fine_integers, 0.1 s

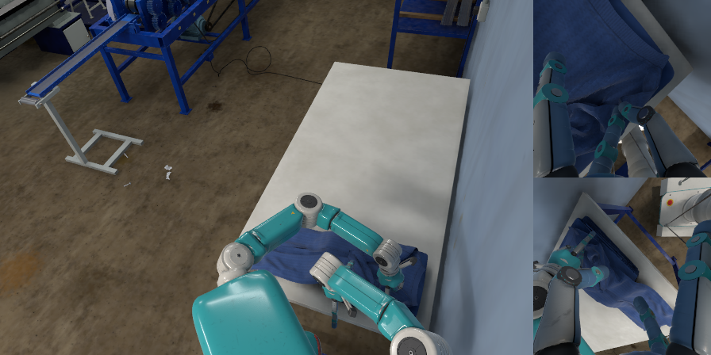R 298 77 317, 28 4 -96, -64 75 -16, 45, tips 0 -29 123, 93 0 111, 0 29 123, -96 0 109. L 511 103 113, 12 -14 -98, 65 -74 18, 0, tips 0 3 124, 82 0 119, 0 -4 127, -80 0 120. Base. Camera -13 -364 1425, 20 65 -74, 91 -40 -11
29833,7742,31714,-10204,26712,-971,4519,0,-2942,12273,9312,0,11130,0,2917,12301,-9611,0,10861,51060,10295,11261,27755,10512,970,0,0,343,12397,8217,0,11892,0,-358,12676,-7954,0,11993,0,0,0

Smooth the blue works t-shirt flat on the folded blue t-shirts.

29832,7738,31716,-10204,26713,-970,4524,0,-2950,12271,9600,0,10847,0,2976,12247,-9556,0,10897,51356,10083,12268,27617,10451,1142,0,0,243,12297,8117,0,11892,0,-58,12476,-8054,0,11993,0,-3,0
